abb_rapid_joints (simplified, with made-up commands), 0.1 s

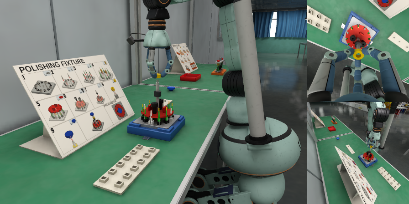R joints -56 -5 102 -11 76 149, 242 290 216, 0 0 -100, -2 -100 0, 23, tips 0 -19 146, 17 9 147, -17 10 147. Torso joints 102. Base. Camera -66 1028 347, 38 -88 -29, -92 -40 0
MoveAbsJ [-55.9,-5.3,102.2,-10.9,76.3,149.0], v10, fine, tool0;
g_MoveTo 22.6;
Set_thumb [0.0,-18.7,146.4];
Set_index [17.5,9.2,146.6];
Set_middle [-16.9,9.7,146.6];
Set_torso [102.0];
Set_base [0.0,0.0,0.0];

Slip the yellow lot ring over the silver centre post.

MoveAbsJ [-56.5,-5.4,102.7,-11.4,76.2,149.7], v30, fine, tool0;
g_MoveTo 8.0;
Set_thumb [0.0,-14.7,145.2];
Set_index [11.4,5.7,143.7];
Set_middle [-11.9,7.2,144.3];
Set_base [-0.1,0.2,0.0];
